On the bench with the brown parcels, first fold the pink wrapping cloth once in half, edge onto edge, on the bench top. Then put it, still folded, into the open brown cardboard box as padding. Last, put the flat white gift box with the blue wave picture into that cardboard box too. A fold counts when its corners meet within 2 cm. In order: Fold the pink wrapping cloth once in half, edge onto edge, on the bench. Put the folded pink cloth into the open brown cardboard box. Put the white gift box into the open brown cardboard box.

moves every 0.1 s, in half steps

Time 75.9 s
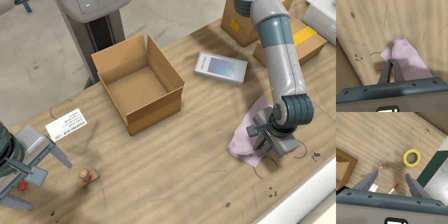C561 R433644287500600500441500419101e357587324 L572698326500600500459500591012e557612408

hold
hold
L499498502498500501495
hold
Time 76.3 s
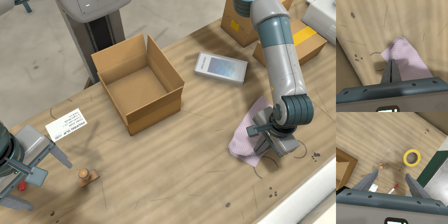C561 R433644287500600500441500419101e357587324 L572698326500600500459500591002e557612408

hold
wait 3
L499496504
L500486506
L498472507
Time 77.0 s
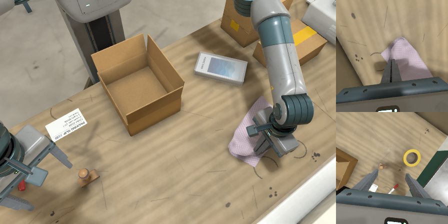C561 R433644287500600500441500419101e357587324 L572698325500600500459500591002e557612408

L496462507
L495460510
L493460512
L491460513
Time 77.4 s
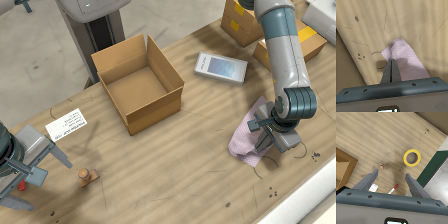C561 R433644287500600500442500419101e357587324 L572691326500600499459501591002e559607410

L489464514
L489466514
L493476512
hold
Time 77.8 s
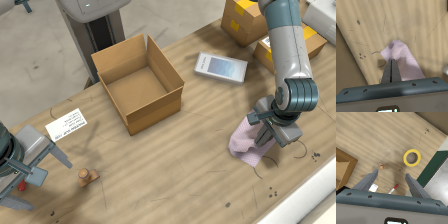C561 R433644287500600500441500419101e357587324 L570686328500600499459501591002e561603413

L497496505
hold
hold
hold
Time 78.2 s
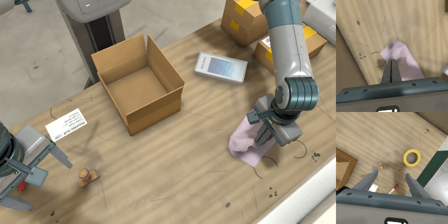C561 R433644287500600500441500419101e357587324 L570686328500600500459500591002e561603413

R522506510501494496493
R548514515501488489480
R582526524501478483500
R607534529500472479487e545520482
